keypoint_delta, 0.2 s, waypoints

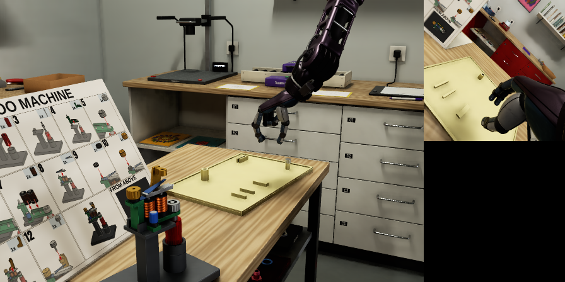R 134 286 1049, -3 100 -1, -91 -2 42, 30, tips 13 18 105, 20 61 105, 5 61 105, -8 34 56, -18 33 50. Base. Camera 402, 0 27 96, 100 0 0

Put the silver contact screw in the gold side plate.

R527518545507501499498501502t500501500i500500500m500500500r500500500l500500500 B500500500
